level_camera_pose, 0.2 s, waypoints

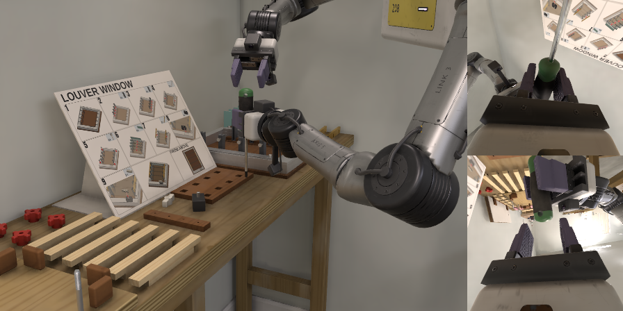R 32 166 1172, -24 60 -76, 95 0 -30, 49. L 25 251 1158, -51 0 86, -86 0 -51, 33. Base. Camera 453, 0 28 96, 100 0 0
R508542543476560424595500470049 L506563539449500586414500449033 B500500500

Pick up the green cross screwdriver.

R508540543479572434595499469048 L506563539449500586414500449024
